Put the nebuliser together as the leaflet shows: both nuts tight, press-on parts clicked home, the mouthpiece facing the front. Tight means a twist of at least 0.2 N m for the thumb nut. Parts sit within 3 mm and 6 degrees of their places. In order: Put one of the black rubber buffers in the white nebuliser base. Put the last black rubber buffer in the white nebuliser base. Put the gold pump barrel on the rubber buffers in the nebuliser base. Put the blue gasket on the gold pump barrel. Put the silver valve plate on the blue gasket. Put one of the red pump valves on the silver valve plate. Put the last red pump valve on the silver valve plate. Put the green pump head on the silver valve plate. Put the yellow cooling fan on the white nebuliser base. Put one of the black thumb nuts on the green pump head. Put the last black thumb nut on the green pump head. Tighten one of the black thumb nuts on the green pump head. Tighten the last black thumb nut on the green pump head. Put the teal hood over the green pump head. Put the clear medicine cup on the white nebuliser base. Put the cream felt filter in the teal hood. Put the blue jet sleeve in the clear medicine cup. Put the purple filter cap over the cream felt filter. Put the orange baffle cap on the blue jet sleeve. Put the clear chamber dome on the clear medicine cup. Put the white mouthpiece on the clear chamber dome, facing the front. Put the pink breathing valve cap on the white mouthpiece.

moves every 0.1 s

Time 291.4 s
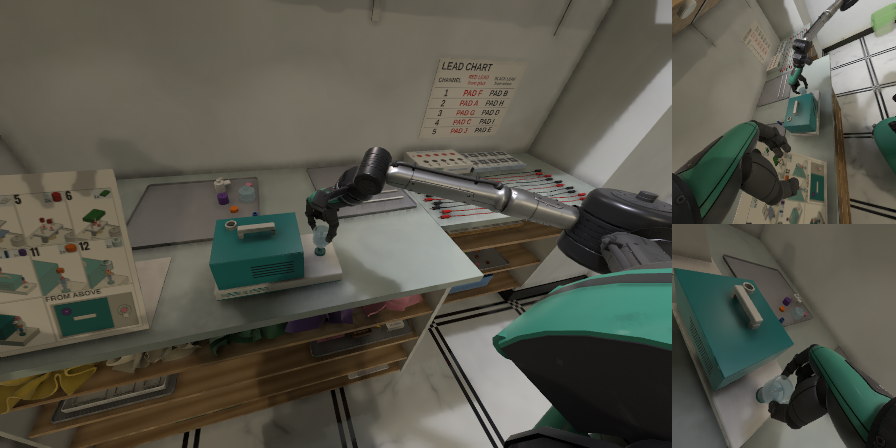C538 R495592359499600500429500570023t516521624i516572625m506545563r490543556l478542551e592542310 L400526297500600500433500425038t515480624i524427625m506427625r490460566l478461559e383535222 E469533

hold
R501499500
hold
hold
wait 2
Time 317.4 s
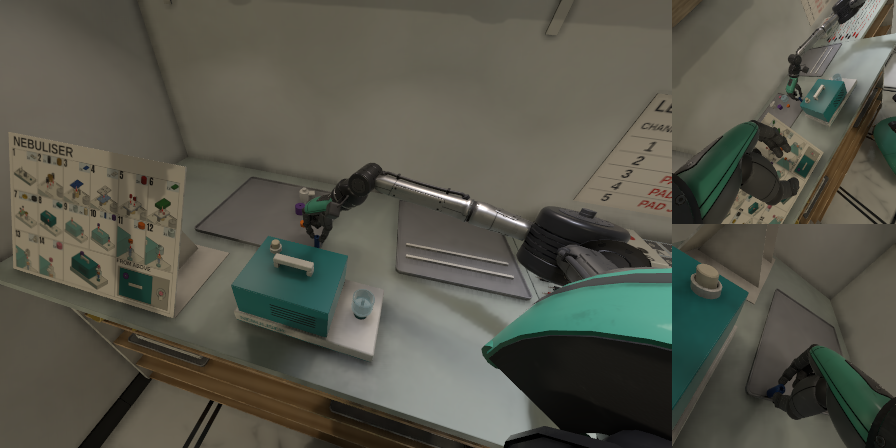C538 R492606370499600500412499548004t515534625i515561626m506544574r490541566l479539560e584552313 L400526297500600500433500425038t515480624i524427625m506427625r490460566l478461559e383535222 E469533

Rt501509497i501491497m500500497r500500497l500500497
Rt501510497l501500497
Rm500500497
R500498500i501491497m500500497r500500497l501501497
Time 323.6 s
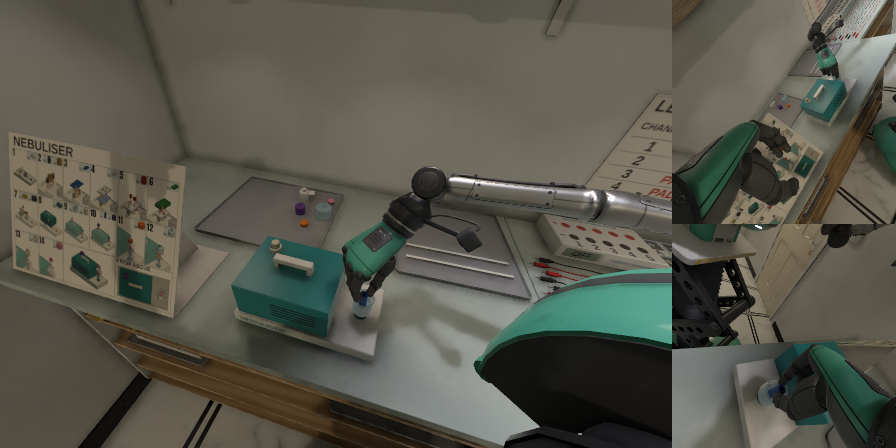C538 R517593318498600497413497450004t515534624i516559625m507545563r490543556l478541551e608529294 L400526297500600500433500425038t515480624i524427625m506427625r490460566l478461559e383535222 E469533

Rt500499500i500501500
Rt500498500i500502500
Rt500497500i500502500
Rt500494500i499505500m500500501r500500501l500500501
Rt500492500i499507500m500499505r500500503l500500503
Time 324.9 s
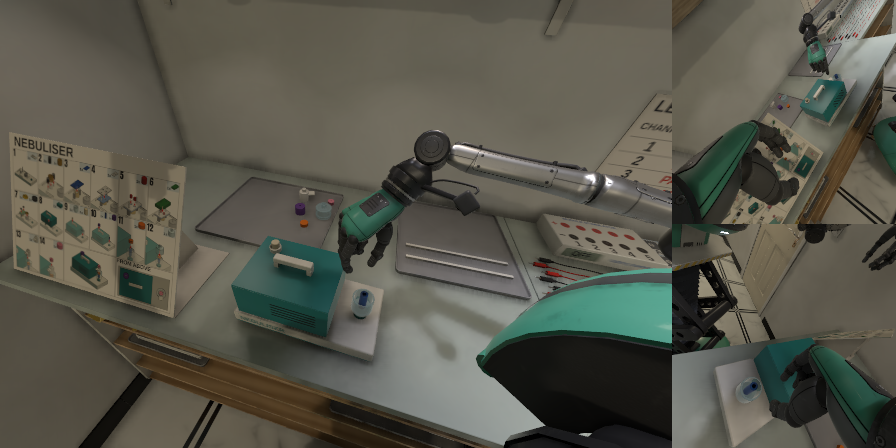C538 R513579328498600497407497462018t515524625i515568625m506543573r490541565l478540558e607531296 L400526297500600500433500425038t515480624i524427625m506427625r490460566l478461559e383535222 E469533

R474488559500524500500t500504500
R472497563501527500500
R473499563501529499500l500499501
R473499562501531499500e469515524
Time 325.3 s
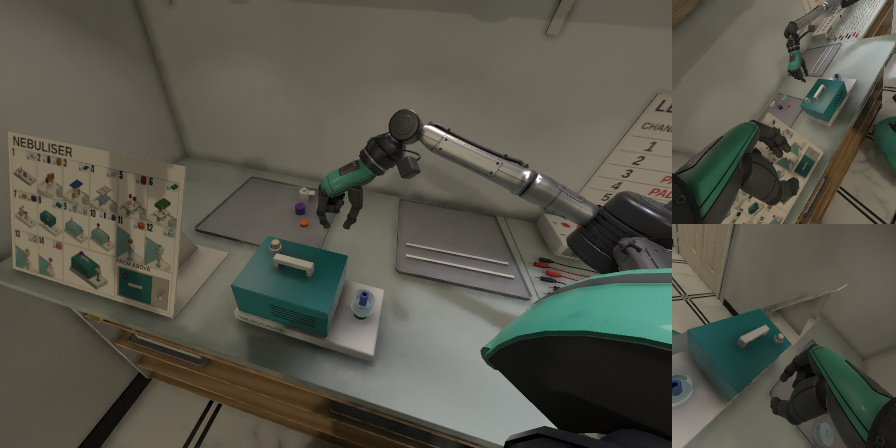C538 R502578353498600497400498500014t515526625i515568625m506544574r490541566l479539559e595542307 L400526297500600500433500425038t515480624i524427625m506427625r490460566l478461559e383535222 E469533

R473499561502532499500
R473499562502533499500
R473502562502533500500
R473506562502532500500
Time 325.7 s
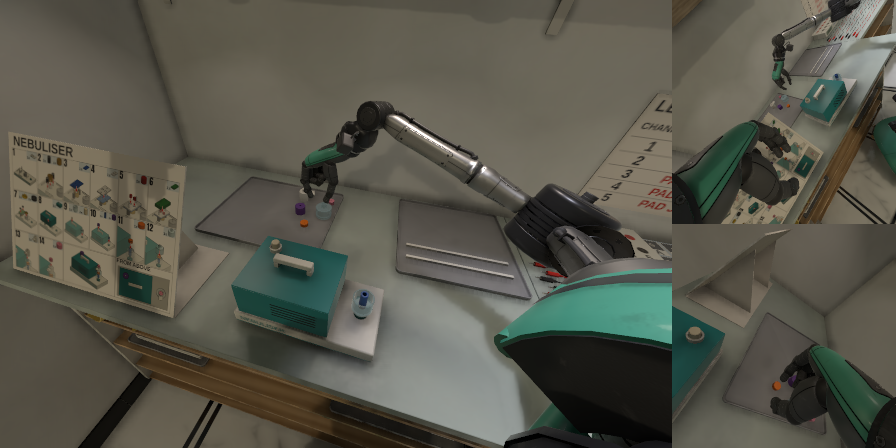C538 R491578378498600498410499544014t515527625i515568625m506544574r490541566l478539560e580546317 L400526297500600500433500425038t515480624i524427625m506427625r490460566l478461559e383535222 E469533

R473511561502531499500
R474520559502530499500
R477530555502528499500
R482541544502523499500
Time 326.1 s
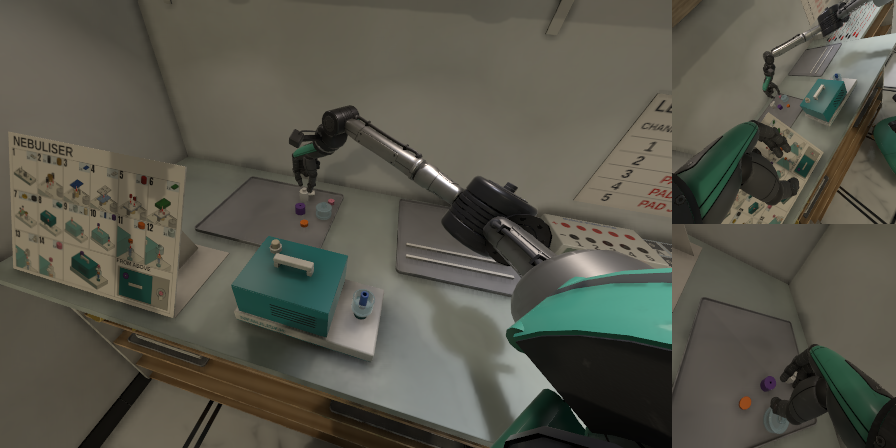C538 R481588401499600497435501576014t515527625i515568625m506544574r490541566l478539560e558548323 L400526297500600500433500425038t515480624i524427625m506427625r490460566l478461559e383535222 E469533

R487547531502519499500
R493542517503513499500
R498531508503508500500e491508498
R500517503502504500500e498503499
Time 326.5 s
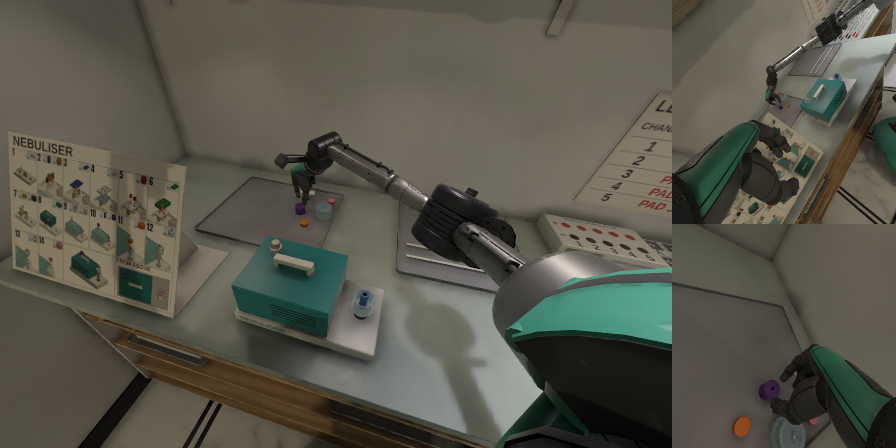C538 R478603408499600499448500585014t515527625i515568625m506544574r490541566l478539560e547551323 L400526297500600500433500425038t515480624i524427625m506427625r490460566l478461559e383535222 E469533

R501507501
R500502500
hold
hold
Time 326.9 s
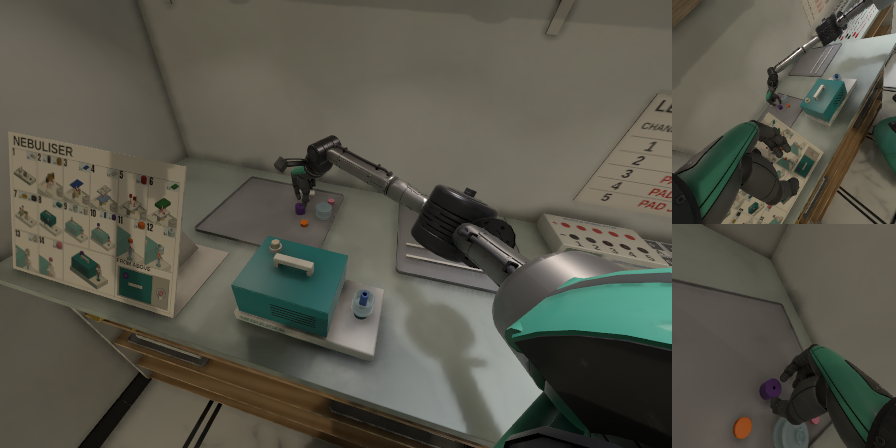C538 R478604408499600500448500586014t515527625i515568625m506544574r490541566l478539560e546552323 L400526297500600500433500425038t515480624i524427625m506427625r490460566l478461559e383535222 E469533

hold
R498506501t500495500i500504500
R496513502t500490500i500509500
R496516502t500491500
R498513501
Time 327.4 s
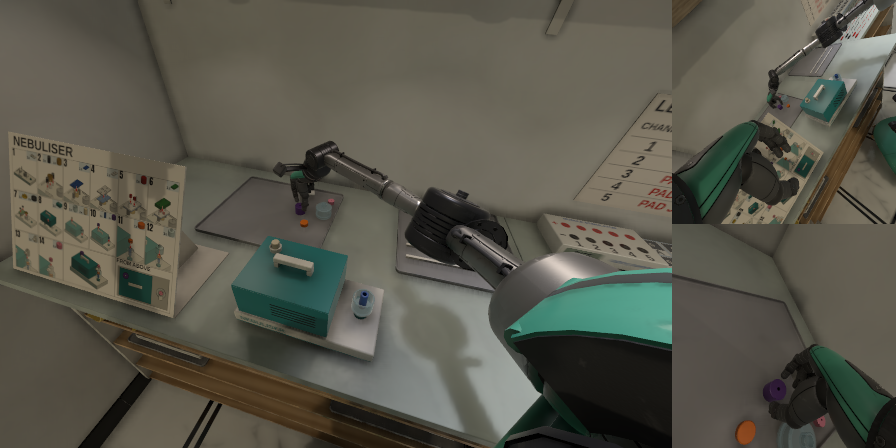C538 R477609408499600500448500586026t515519625i515575626m506544574r490541566l478539560e543553323 L400526297500600500433500425038t515480624i524427625m506427625r490460566l478461559e383535222 E469533

R500508500
R500504499501500500500
hold
hold
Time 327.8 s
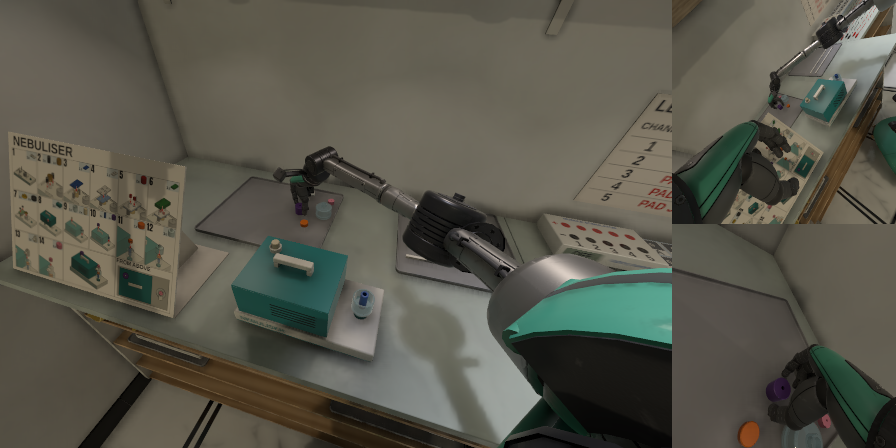C538 R477611408500600500448499586028t515517625i515577625m506544574r490541566l478539560e543554322 L400526297500600500433500425038t515480624i524427625m506427625r490460566l478461559e383535222 E469533

hold
Rt500507500i500495500
hold
Rt500507500i500495500
Rt500506500i500495500
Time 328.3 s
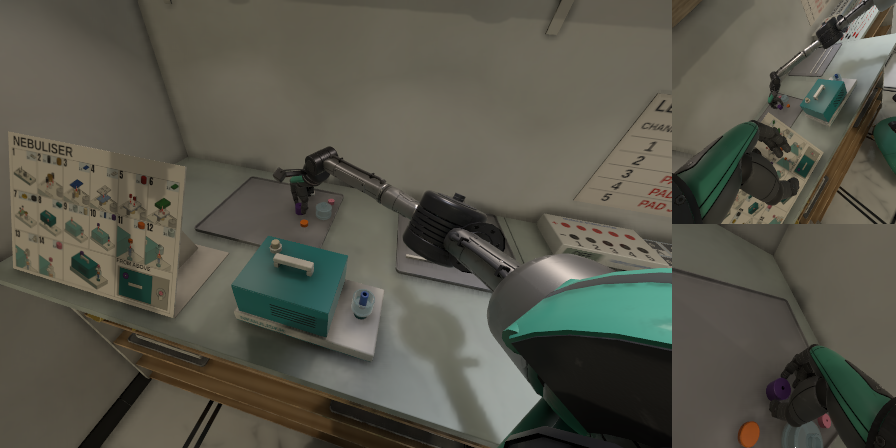C538 R477611408499600500448499586020t515523625i515572626m506544574r490541566l478539560e543554322 L400526297500600500433500425038t515480624i524427625m506427625r490460566l478461559e383535222 E469533

Rt500505500i500495500
Rt500505500i500495500
Rt500503499i500497499
Rt501509498i501491498m500500498r500500499l501501498
Rt501514496i502486496m500500497r500500497
Rt501516495i502484496m500500497l501501497
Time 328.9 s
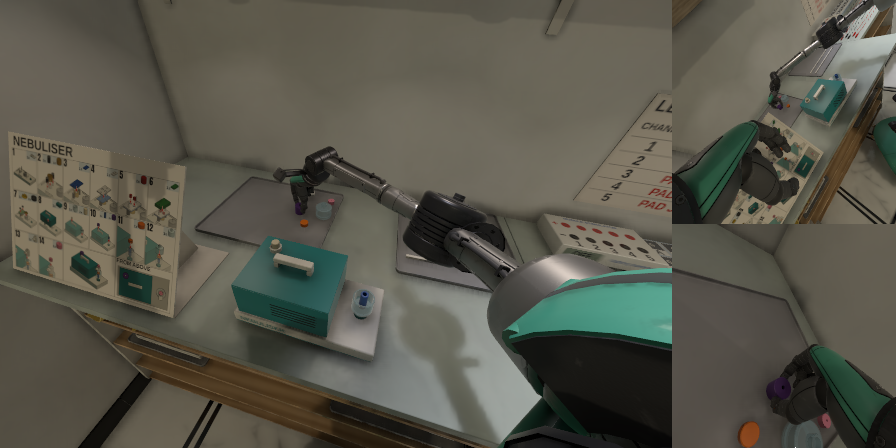C538 R477611408499600500448499586014t515528624i516568625m506544572r490541564l479540558e543554322 L400526297500600500433500425038t515480624i524427625m506427625r490460566l478461559e383535222 E469533

Rt501517495i502484496m500500497r500500497
Rm500500497r500500497l500500498
Rm500500497l500500498
Rt502515496m500500497r500500497l500500498
hold
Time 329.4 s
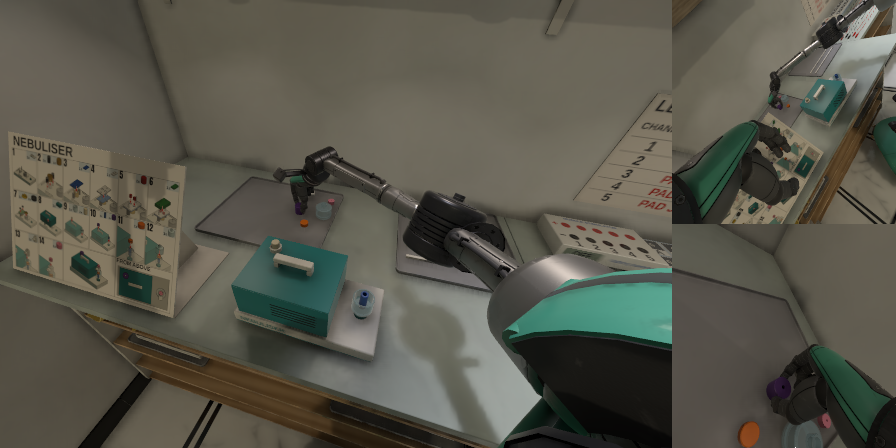C538 R477611408499600500448499586013t515528624i516569625m506544568r490541561l479540555e543554322 L400526297500600500433500425038t515480624i524427625m506427625r490460566l478461559e383535222 E469533

R500492500m500500497r500501497l500501498
R500479499500499500500
R500463491500496500500m500500497r500501497l500501498
R499452477500491500500
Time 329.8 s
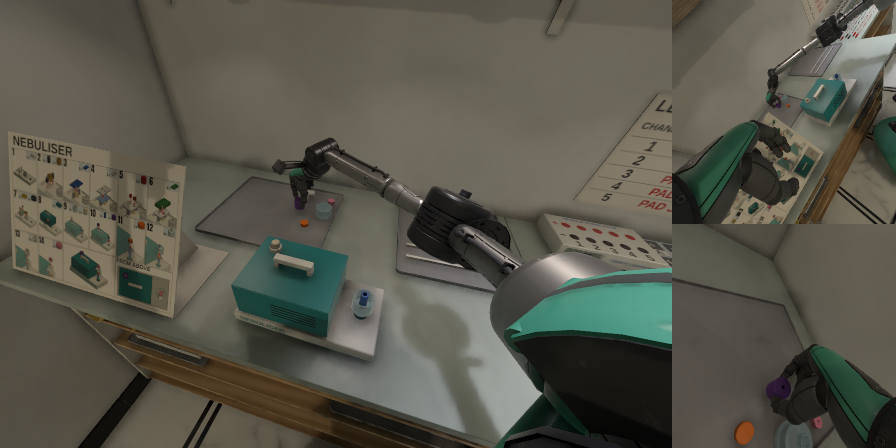C538 R476603407499600500446499584013t515528624i516568625m506544565r490542558l478541553e546552323 L400526297500600499433500425038t515480624i524427625m506427625r490460566l478461559e383535222 E469533

R499450462500487500500
R498455450499484500500m500501499r500501499l500501499e539491498
R498462442499481500500e536491497
R497466439499479499500e532492495
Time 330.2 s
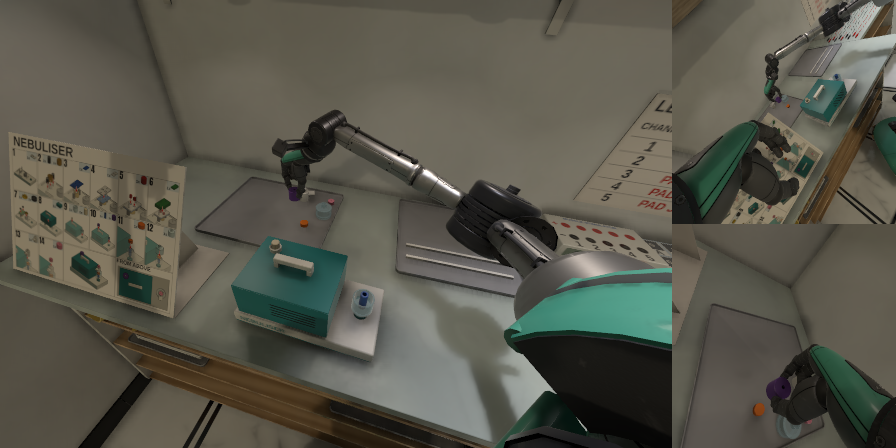C538 R475585389499600501430498571014t515528624i516568625m506545563r490542556l478542551e562549323 L400526297500600500433500425038t515480624i524427625m506427625r490460566l478461559e383535222 E469533

R497469437498478499500e526493495
R496470437498478499500
R496470437498479500500
R497471437498480500500
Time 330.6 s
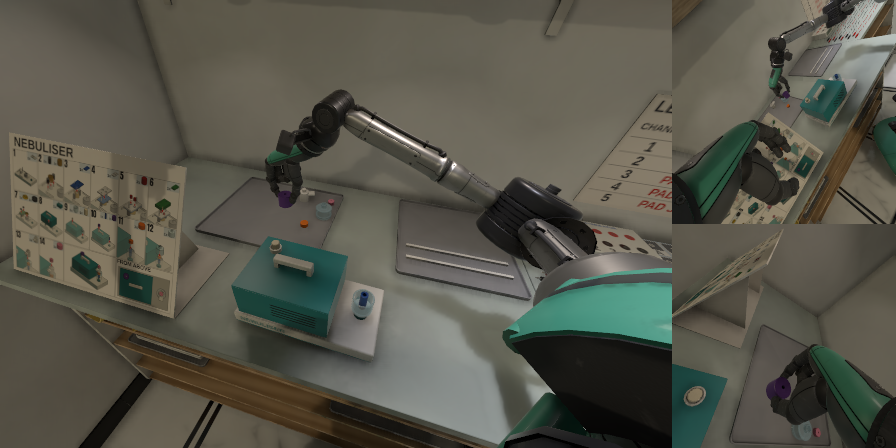C538 R474572364499600501412499547014t515528624i516568625m506545563r490543556l478542551e571546321 L400526297500600499433500425038t515480624i524427625m506427625r490460566l478461559e383536222 E469533

R497481439499482500500
R497498443499485499500
R498514457498490499500
R498521477498494500500
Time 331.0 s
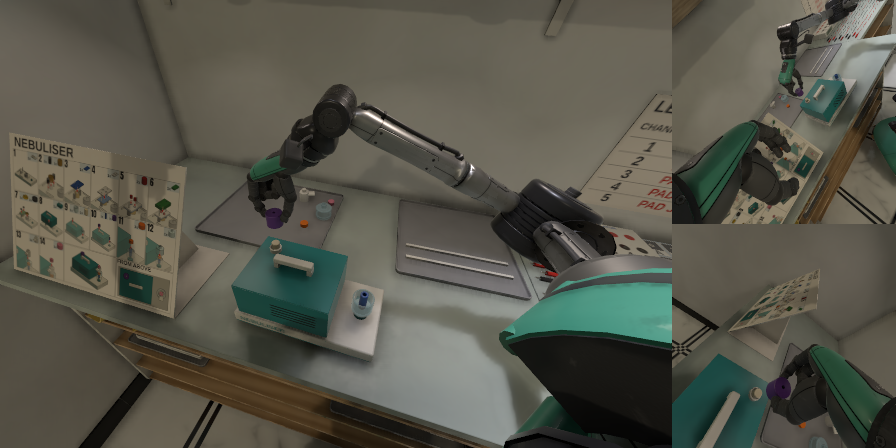C538 R473569341499600500404499528014t515528624i516568625m506545563r490543556l478542551e576546319 L400526297500600500433500425038t515480624i524427625m506427625r490460566l478461559e383536222 E469533

R499519493499497500500
R500511499
hold
R500500500
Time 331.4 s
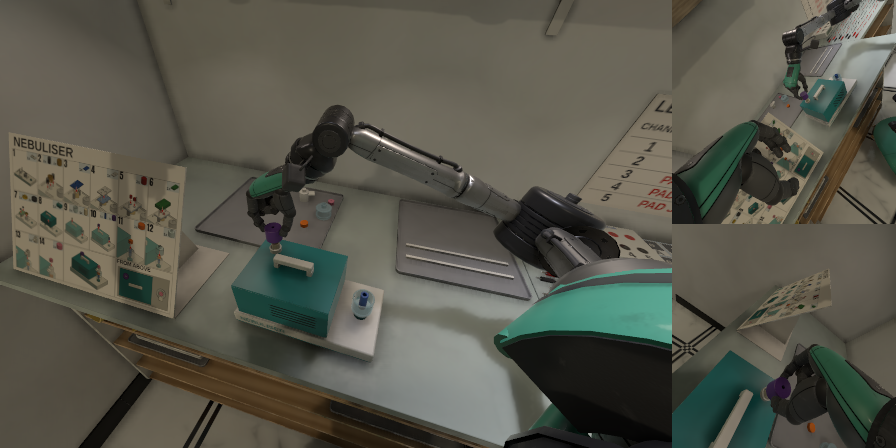C538 R473574339499600499403500526014t515528624i516568625m506545563r490543556l478542551e577548318 L400526297500600500433500425038t515480624i524427625m506427625r490460566l478461559e383536222 E469533

R500500500
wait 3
R500500500
R501502500499500501500
R501503500
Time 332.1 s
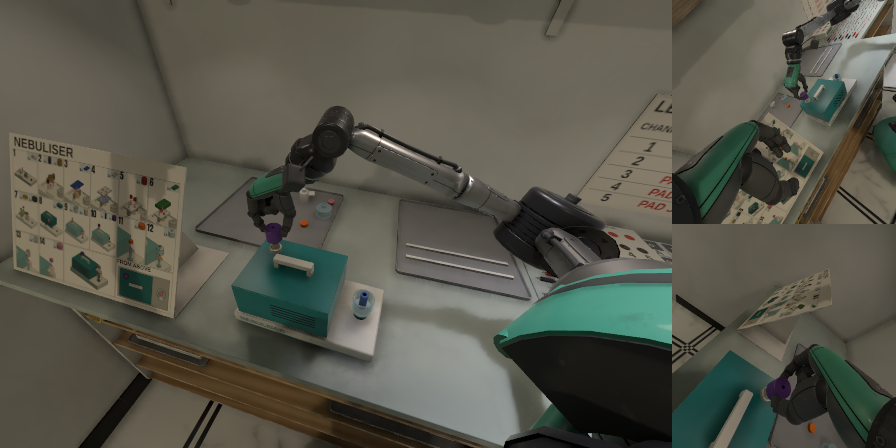C538 R473575339499600499403499526014t515528624i516568625m506545563r490543556l478542551e577548318 L400526297500600500433500425038t515480624i524427625m506427625r490460566l478461559e383536222 E469533

R501504500
R500505500
R500506500
R500505500
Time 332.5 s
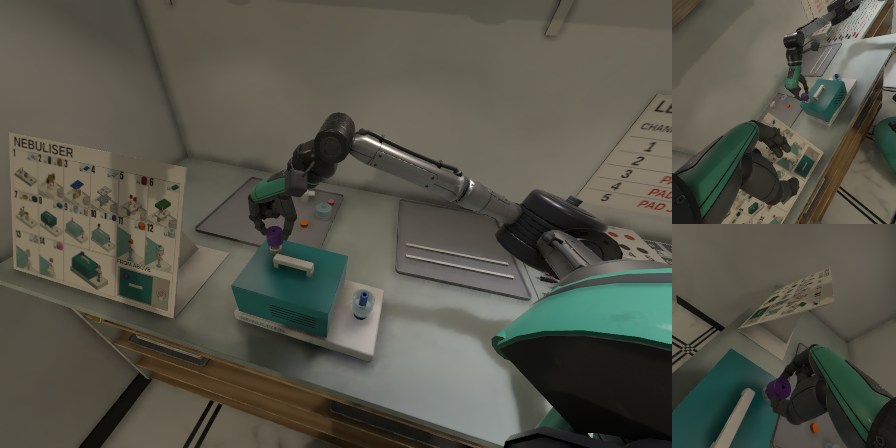C538 R473577340498600498403499526014t515528624i516568625m506545563r490543556l478542551e578549317 L400526297500600500433500425038t515480624i524427625m506427625r490460566l478461559e383536222 E469533

R500505500
R500505500
R500506500
R500506499
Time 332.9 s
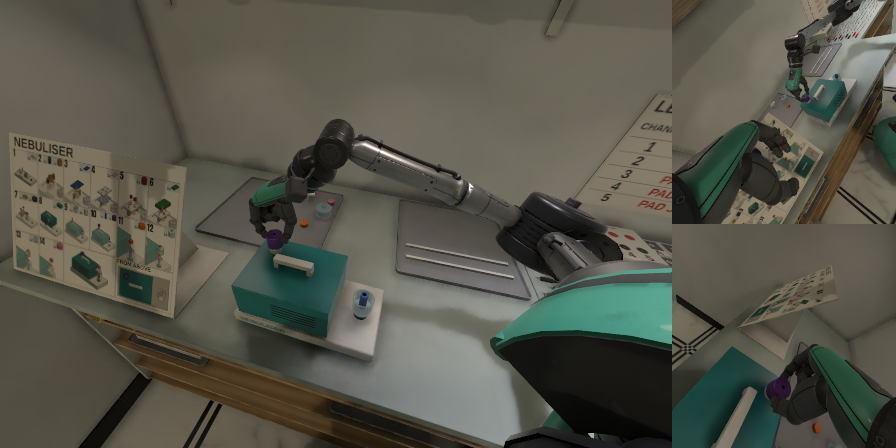C538 R473579340498600498403499526014t515528624i516568625m506545563r490543556l478542551e578550317 L400526297500600500433500425038t515480624i524427625m506427625r490460566l478461559e383536222 E469533

R500505499
R500505500
R500505500
R500505500e502498500
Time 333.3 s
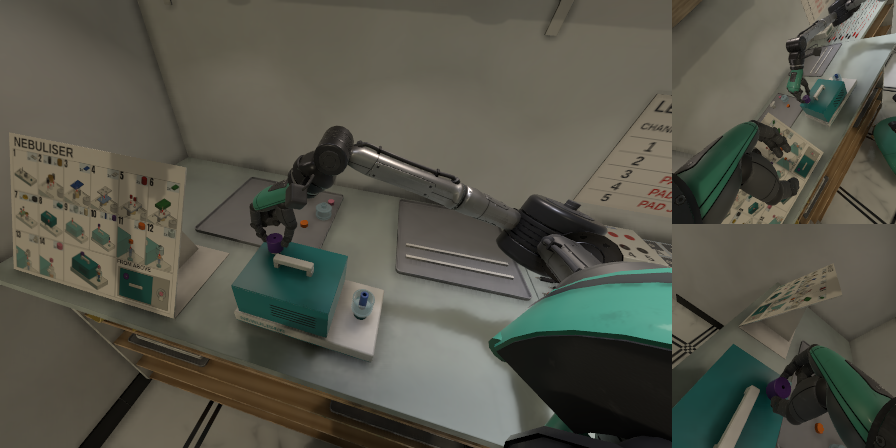C538 R473582340498600498403499526014t515528624i516568625m506545563r490543556l478542551e578550317 L400526297500600500433500425038t515480624i524427625m506427625r490460566l478461559e383536222 E469533

R500505500
R500505500
R500506500
R500508500
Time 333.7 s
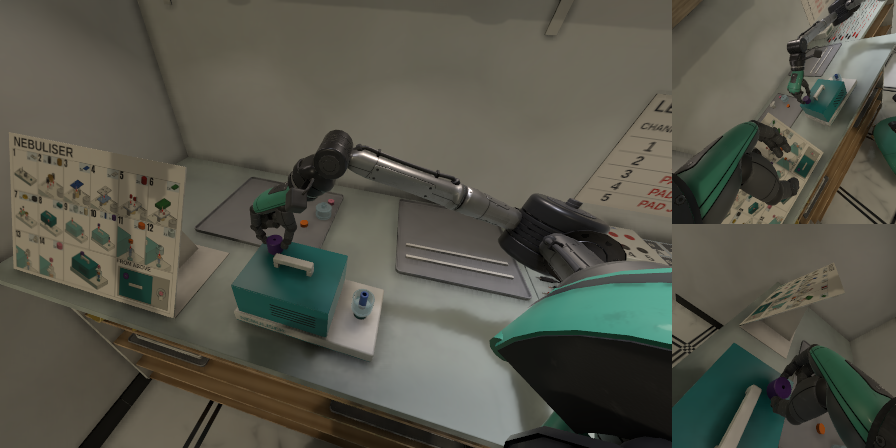C538 R473583340498600499403498526014t515528624i516568625m506545563r490543556l478542551e578550317 L400526297500600500433500425038t515480624i524427625m506427625r490460566l478461559e383535222 E469533

R500509500
R500499500
hold
R500500500500500500500
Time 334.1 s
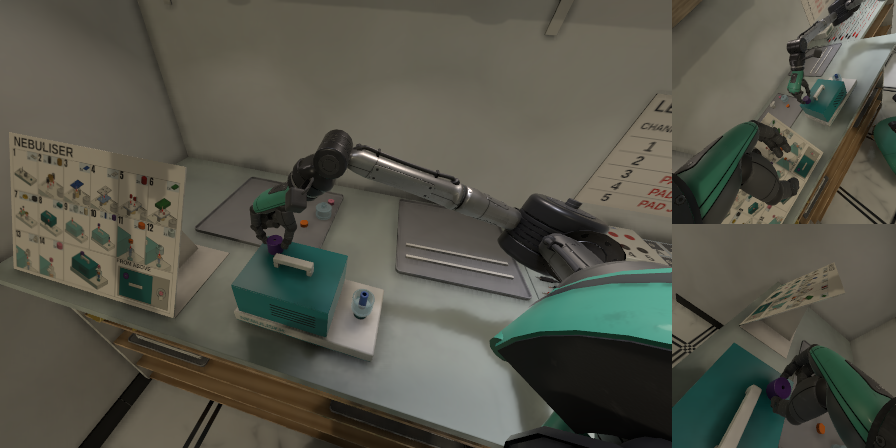C538 R473583339498600498403499526014t515527624i516568625m506545563r490543556l478542551e578550317 L400526297500600499433500425038t515480624i524427625m506427625r490460566l478461559e383536222 E469533

hold
R500500500
hold
R500500500
hold
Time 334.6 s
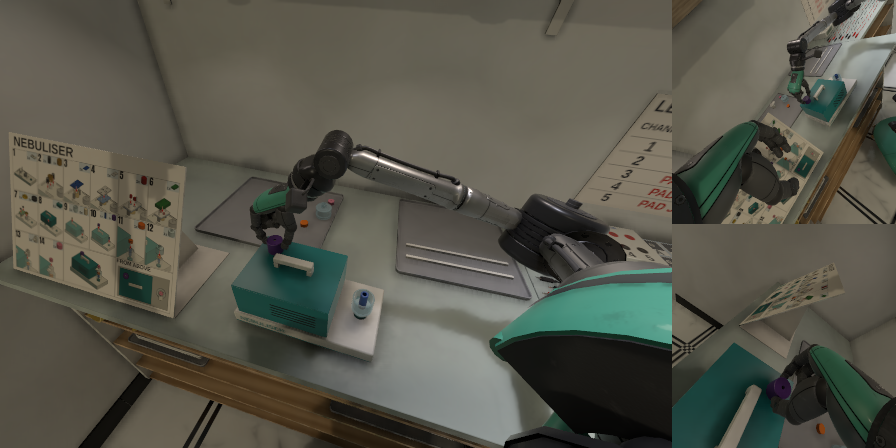C538 R473583339498600499403498526016t515526625i516569626m506545563r490543556l478542551e578550317 L400526297500600500433500425038t515480624i524427625m506427625r490460566l478461559e383535222 E469533

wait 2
Rt500509498i501491498
Rt500501500i500499500
Rt500499500i500501500
Rt500498500i500502500
Rt500498500i500502500
Rt500498500i500502500
Rt500493500i500506500m500499504r500498502l500499501
Ri500504500m500498507r500498506l501498505
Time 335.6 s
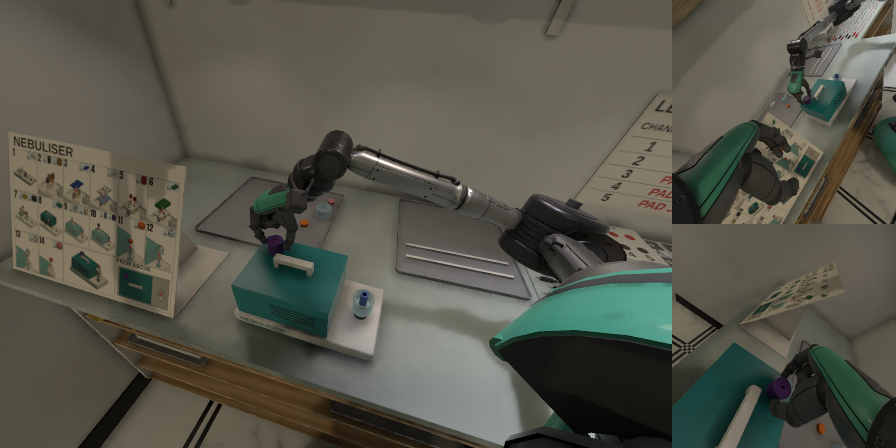C538 R473583339498600499403499526023t515521625i515574626m506544565r490541557l478542552e579550317 L400526297500600500433500425038t515480624i524427625m506427625r490460566l478461559e383535222 E469533

Rm500498508r500500505l500499503
Rm500500506r500500503l501498505
Rm500501504r500500502l501499504
Rm500501503r500500502
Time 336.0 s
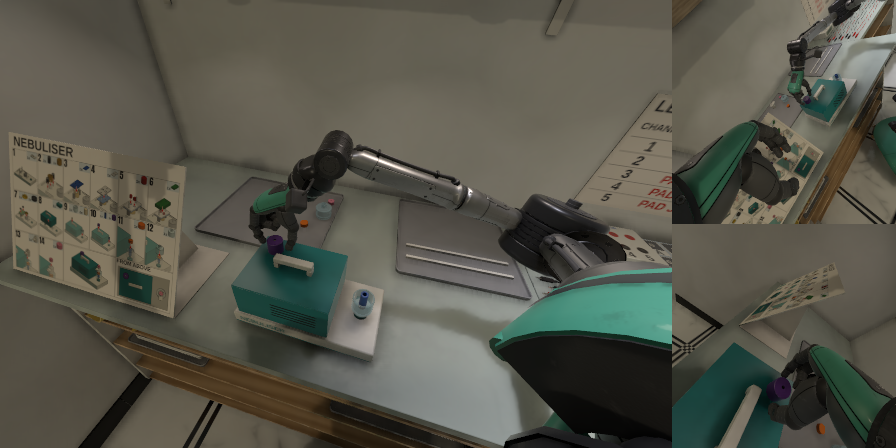C538 R473583339498600499403499526026t515518625i515575626m506544572r490541562l479539558e579550317 L400526297500600500433500425038t515480624i524427625m506427625r490460566l478461559e383535222 E469533

R500493500r500500502l500500502
R500481500r500500502
R502472508500502500500r500500502l500500501
R505472526500506500500
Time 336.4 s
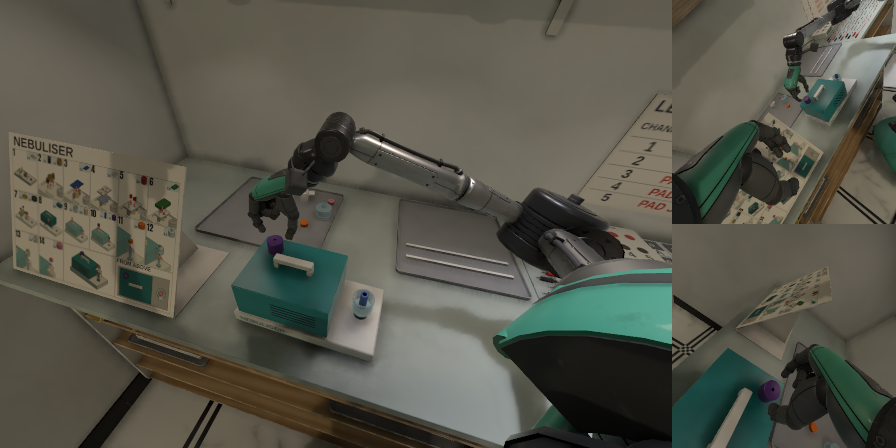C538 R473575342498600499404499528027t515518625i515575626m506544574r490541565l479539559e578548318 L400526297500600500433500425038t515480624i524427625m506427625r490460566l478461559e383535222 E469533

R509485543500510500500r500500502
R510506554500512500500r500499501
R511524558500514499500
R511533559501516499500
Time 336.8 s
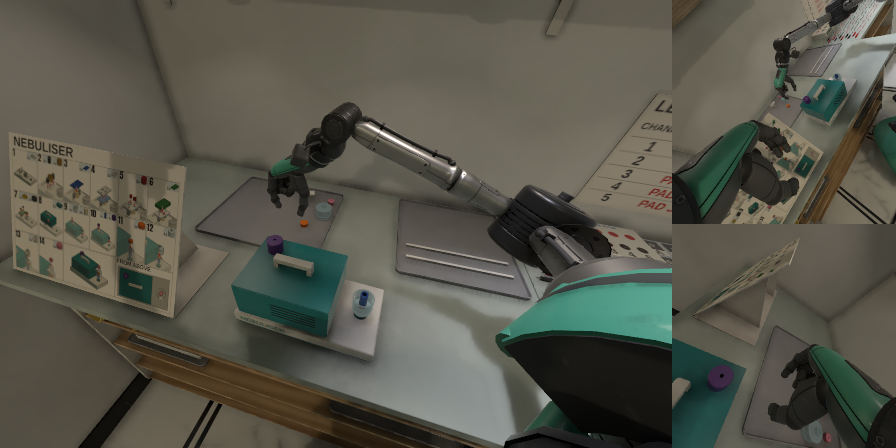C538 R477579364499600498411500545027t515518625i515575626m506544574r490540566l479539559e575548319 L400526297500600500433500425038t515480624i524427625m506427625r490460566l478461559e383535222 E469533

R511535557501517500500
R511538555501517500500
R510542549501515499500e484508503
R508546541502512499500
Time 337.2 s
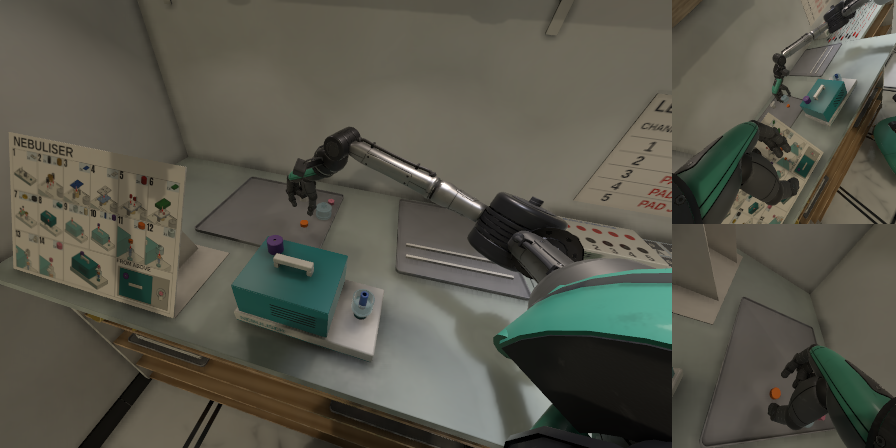C538 R481595386500600498423501563027t515518625i515575626m506544574r490540566l479539559e568552320 L400526297500600500433500425038t515480624i524427625m506427625r490460566l478461559e383535222 E469533

R505542530502509500500
R503535516502506500500
R501523506502504500500
R500512501501502500500
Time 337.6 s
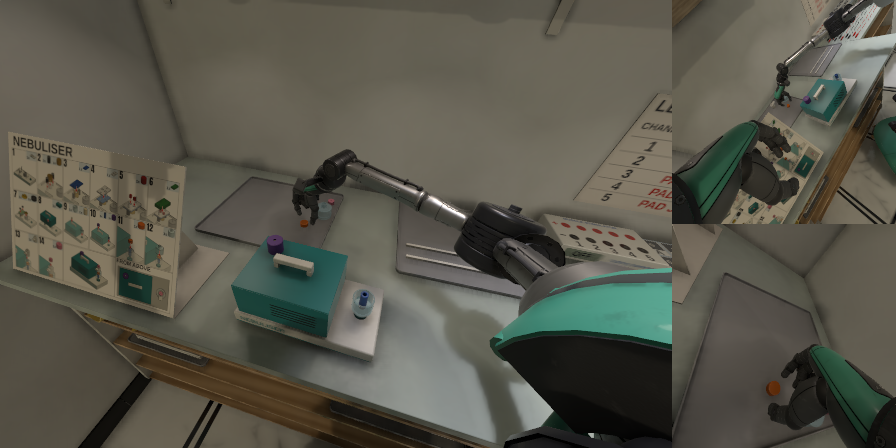C538 R482608392500600500428500569027t515518625i515575626m506544574r490540566l479539559e564556320 L400526297500600500433500425038t515480624i524427625m506427625r490460566l478461559e383535222 E469533

hold
R500500500
hold
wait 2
R498504502t500502500i500498500
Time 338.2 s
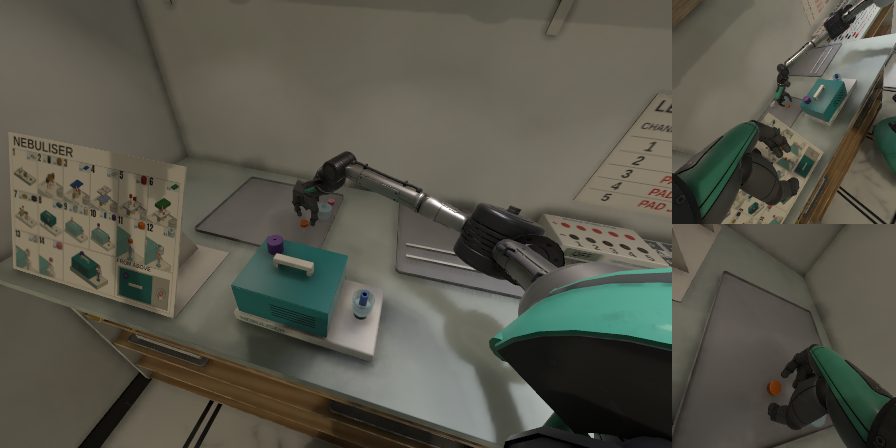C538 R482608392500600500428500569027t515518625i515575626m506544574r490540566l479539559e564556320 L400526297500600500433500425038t515480624i524427625m506427625r490460566l478461559e383535222 E469533

R496509504501500501500t500507499i500494499m500500499r500500499l500500499
R496512503t500503500i500498500m500500501r499500500l501500500
R498511501t500504499i500496499m500499500
R500507500t500499500i500501500m500500501r500500501l500500501
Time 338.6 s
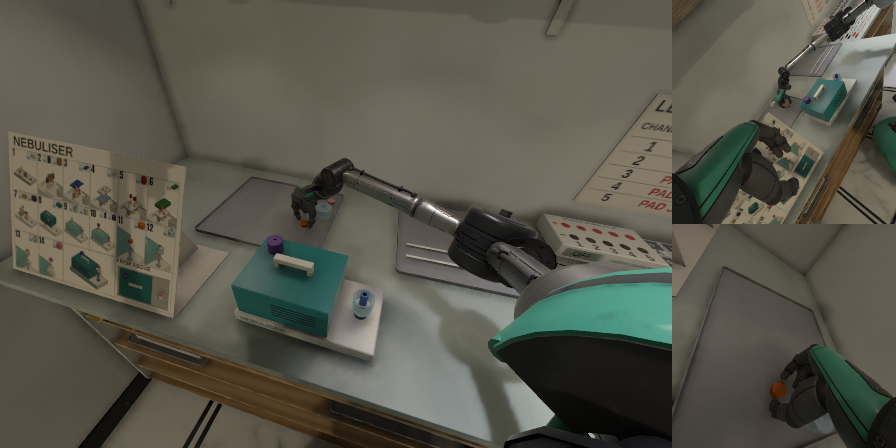C538 R481613393499600501428499569019t515523624i516571625m506543574r490540566l479539559e562558319 L400526297500600500433500425038t515480624i524427625m506427625r490460566l478461559e383535222 E469533

hold
R500500499
hold
R500500500
hold
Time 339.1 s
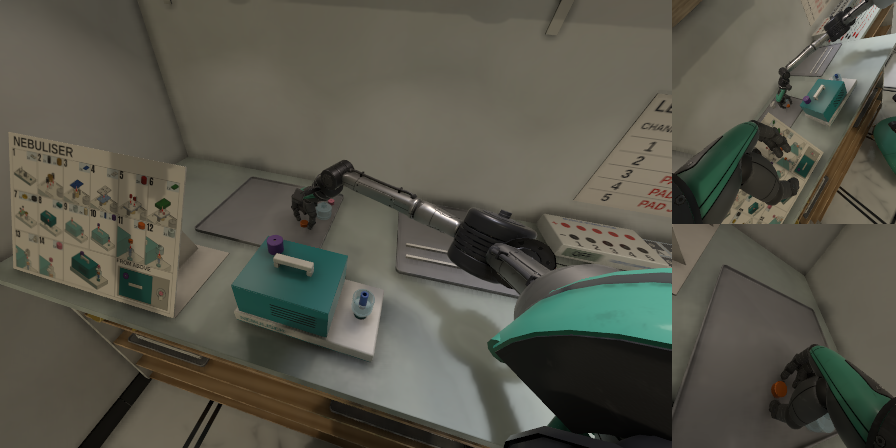C538 R481613393499600501428499569021t515522624i516572625m506544574r490540566l479539560e562558319 L400526297500600500433500425038t515480624i524427625m506427625r490460566l478461559e383535222 E469533

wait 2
Rt500504500i500496500
hold
Rt500504500
Rt499504500i499496500
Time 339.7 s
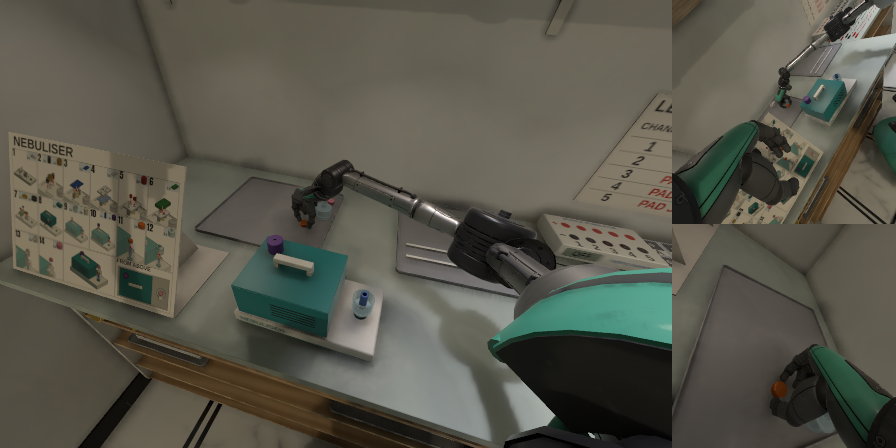C538 R481613393499600501428498569016t515526624i516569625m506544574r490540566l479539560e562558319 L400526297500600500433500425038t515480624i524427625m506427625r490460566l478461559e383535222 E469533

Ri499496500
Rt500503500i500496500
Rt500503500i500495500
Rt500504500i500495500
Rt500502499i500497499
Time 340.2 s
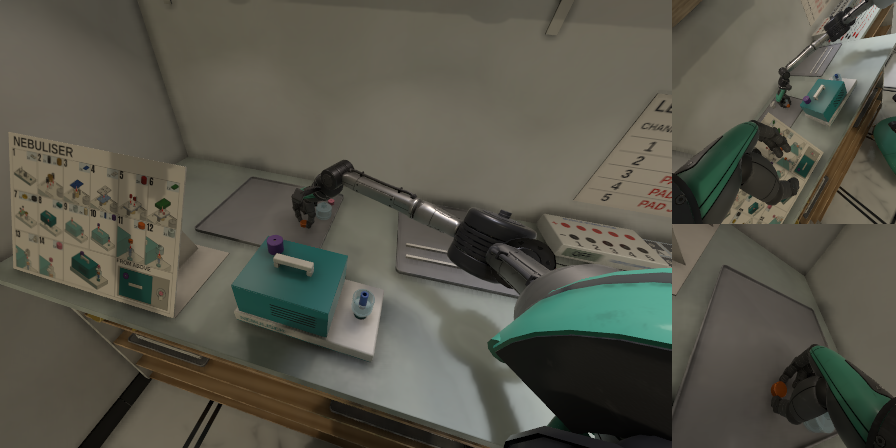C538 R481613393499600501428498569011t515528624i515565626m506544574r490540566l479539560e562558319 L400526297500600500433500425038t515480624i524427625m506427625r490460566l478461559e383535222 E469533

Rt501507498i501494498m500500497r500500498l500500498
Rt501510497i501491497r500500497l501500497
Rm500500497
Rm500500497r500500497l501501497
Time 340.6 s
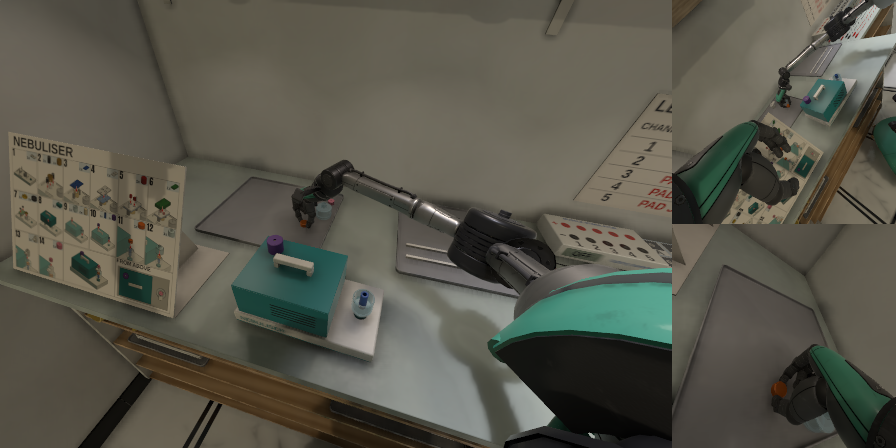C538 R481613393499600501428498569010t515529624i515564625m506544572r490540564l479539557e562558319 L400526297500600500433500425038t515480624i524427625m506427625r490460566l478461559e383535222 E469533

R500492499m500500497r500500497
R501480499500498500500m500500497l500500498
R505466491500494500500m500500497r500500497l500500498
R511457478500488500500
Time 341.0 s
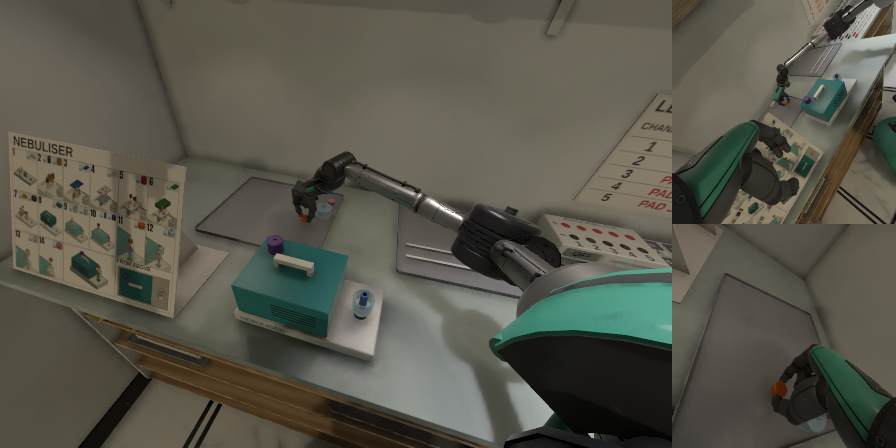C538 R482606392499600501426498567010t515529624i515564625m507544568r490540561l479540555e564556320 L400526297500600499433500425038t515480624i524427625m506427625r490460566l478461559e383535222 E469533

R517456463500482500500i502491498m500500497r500501497l500501498
R523463452499478500500e543482489
R526472445499474499500m500500497r500501498l500501498
R528479442499471499500
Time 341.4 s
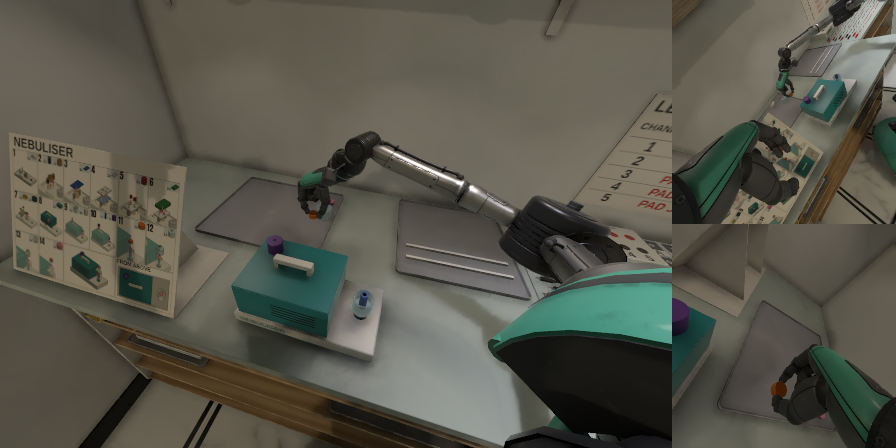C538 R490591374499600502410498543010t515529624i516564625m507544565r490541558l479541553e581550315 L400526297500600500433500425038t515480624i524427625m506427625r490460566l478461559e383536222 E469533

R528482441498469500500
R528482441498468500500m500501498r499501499l500501499
R527481441498468500500
R528481440498468499500
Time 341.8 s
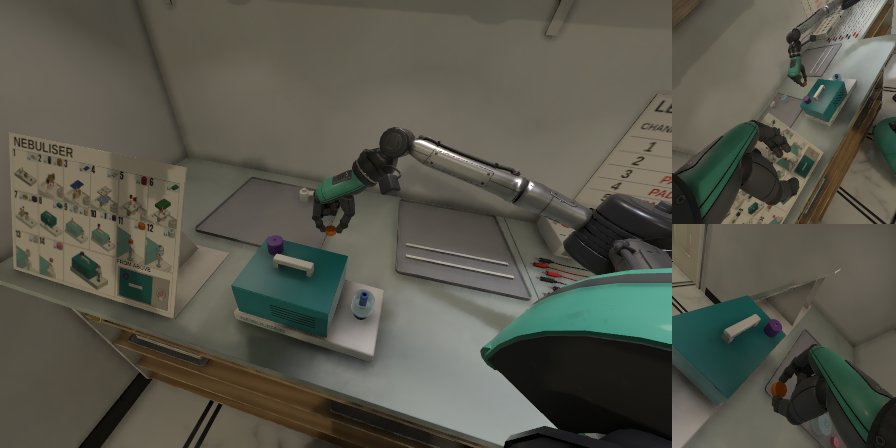C538 R502583351498600501400498501010t515529624i516564625m507545563r490542557l478542551e596542306 L400526297500600499433500425038t515480624i524427625m506427625r490460566l478461559e383536222 E469533

R528483440498470499500t502509498r500502499
R528485440499472500500
R527495444499476500500
R524511451498480500500
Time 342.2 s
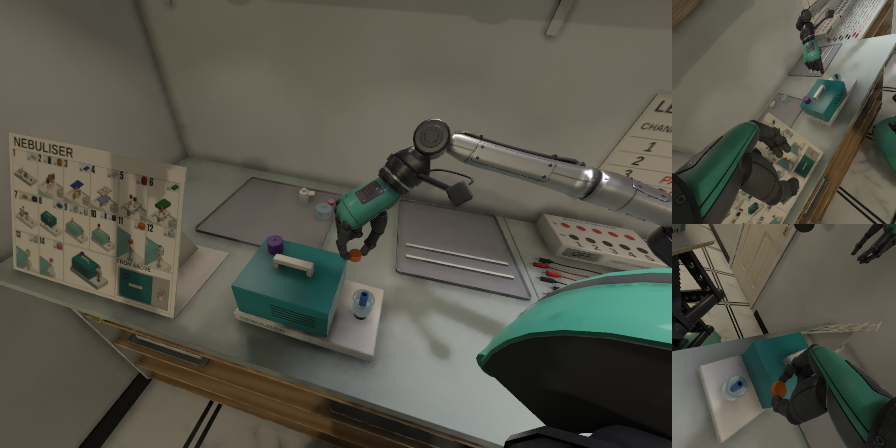C538 R513577327498600501407499463010t515530624i516564625m507545562r490543556l478542551e607530296 L400526297500600500433500425038t515480624i524427625m506427625r490460566l478461559e383536222 E469533

R517522465498486500500
R508525483498492500500
R502519495
R500510500
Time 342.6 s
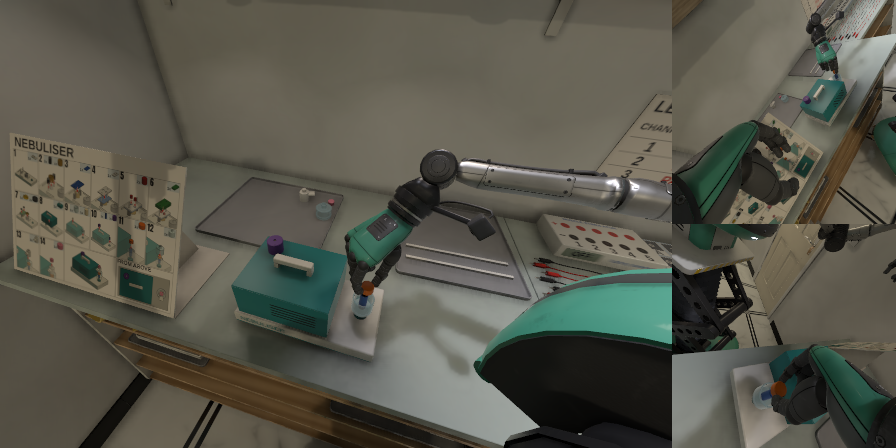C538 R517586318498600499413498451010t515530624i516564625m507545562r490543556l478542551e609526292 L400526297500600500433500425038t515480624i524427625m506427625r490460566l478461559e383536222 E469533

R500503500
hold
hold
hold
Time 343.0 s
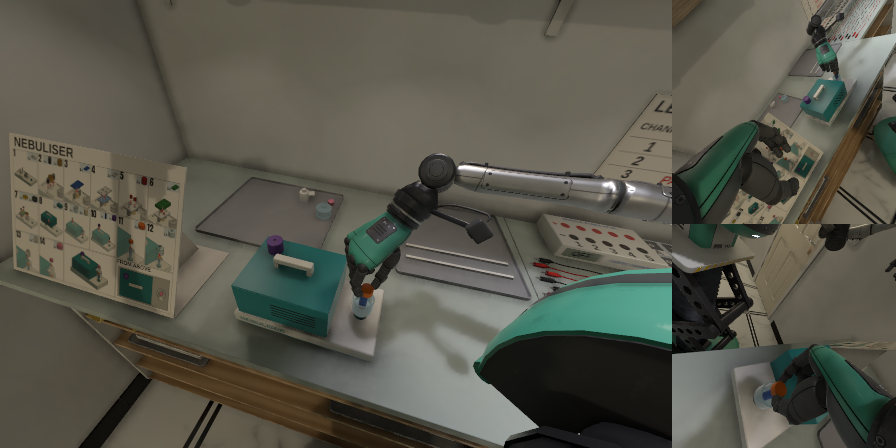C538 R517587318498600499413498451010t515530624i516564625m507545562r490543556l478542551e609526292 L400526297500600500433500425038t515480624i524427625m506427625r490460566l478461559e383536222 E469533

hold
R500501501
R499502501
R499503501501500500500
R499504501
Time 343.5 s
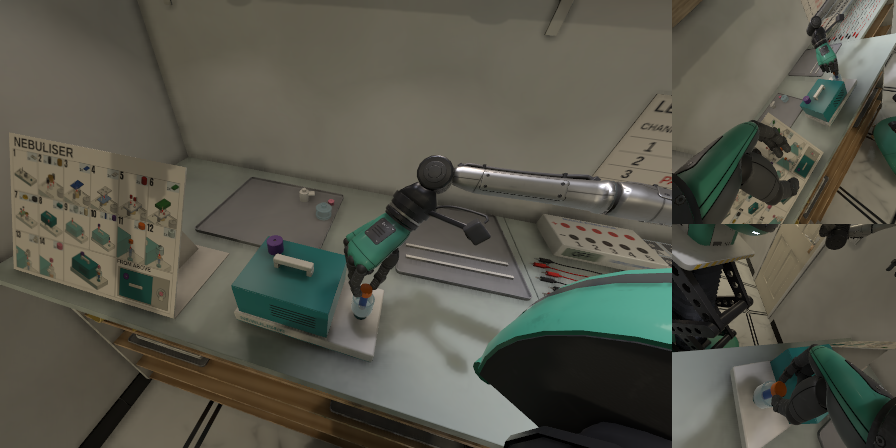C538 R517588318498600500413498451010t515530624i516564625m507545562r490543556l478542551e609527292 L400526297500600500433500425038t515480624i524427625m506427625r490460566l478461559e383536222 E469533

R500504500
R500504500
R500503500
R500503500
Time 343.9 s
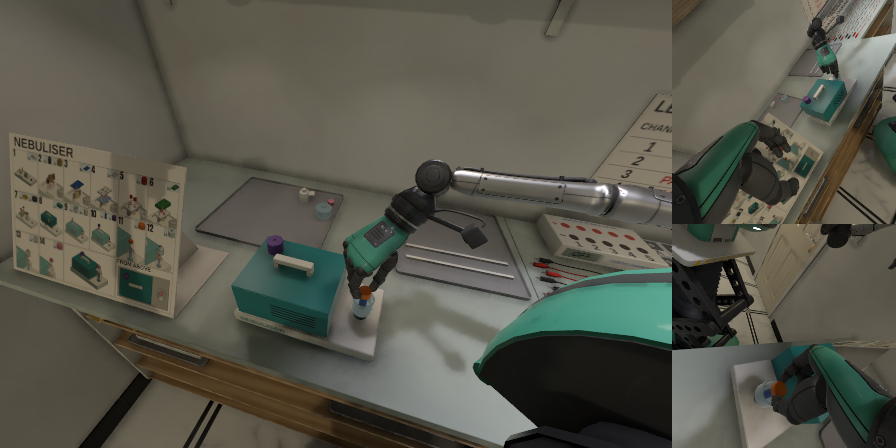C538 R517590318498600500413498451010t515530624i516564625m507545562r490543556l478542551e609527293 L400526297500600500433500425038t515480624i524427625m506427625r490460566l478461559e383536222 E469533

R500503500
R500503500
R500503500
R501503500
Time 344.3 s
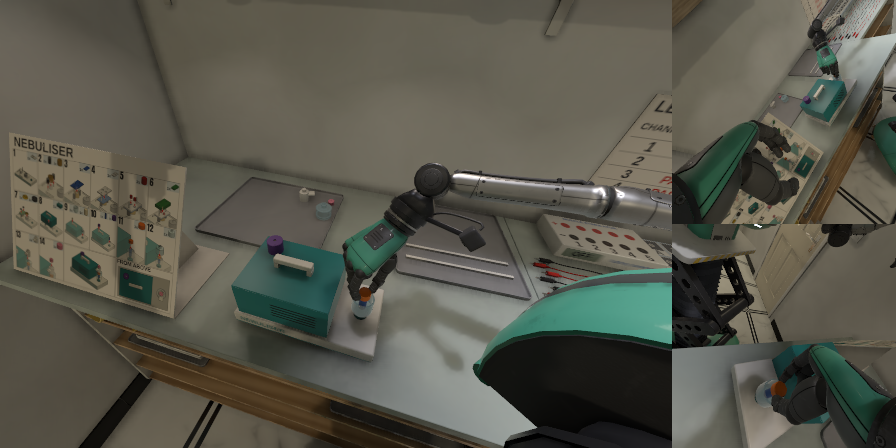C538 R517591318498600500413498451010t515530624i516564625m507545562r490543556l478542551e609527293 L400526297500600500433500425038t515480624i524427625m506427625r490460566l478461559e383536222 E469533

R501503500
R500503500
R500504500
R500504500
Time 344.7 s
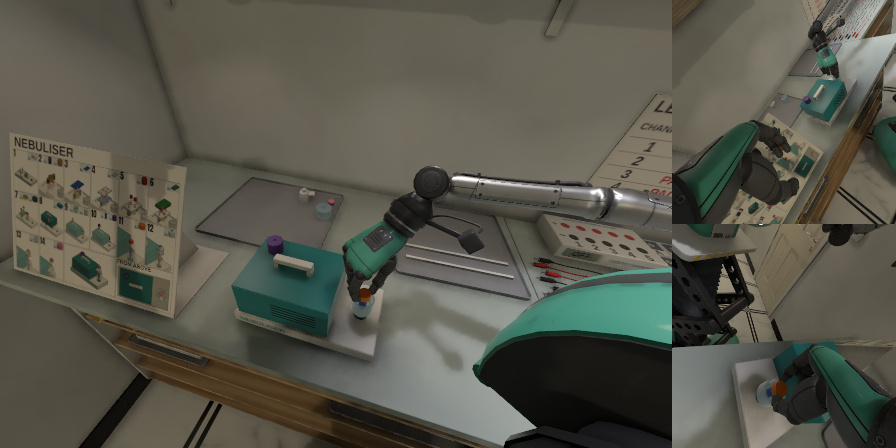C538 R517592318498600500413498451010t515530624i516563625m507545562r490543556l478542551e609528293 L400526297500600500433500425038t515480624i524427625m506427625r490460566l478461559e383536222 E469533

R500499500
hold
hold
hold
